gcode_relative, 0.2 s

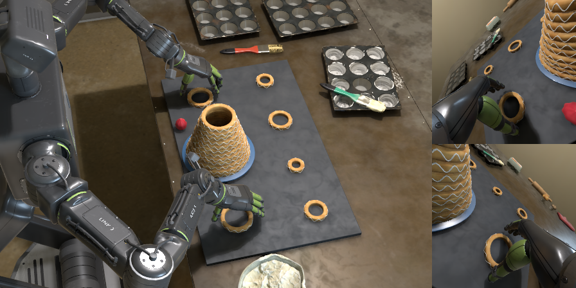R 478 -216 839, 2 0 -100, 99 10 2, 96, tips 15 -12 123, 21 106 124, 4 106 125, -13 107 122, -28 104 102. L 480 227 851, 2 0 -100, -99 10 -2, 94, tips 15 8 124, 21 -98 126, 4 -102 125, -12 -103 121, -28 -101 104. Base. Camera 202 -1134 2288, 15 62 -77, 97 -23 0

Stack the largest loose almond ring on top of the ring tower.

T1 G91 G1 X0.1 Y-0.1 Z-8.6
T1 M100 (thumb) 0.0 1.5 0.2
T1 M100 (index) 0.0 -1.0 0.1
T1 M100 (middle) 0.0 -1.4 0.0
T1 M100 (ring) 0.0 -2.5 0.0
T1 M100 (little) 0.0 -1.4 0.2
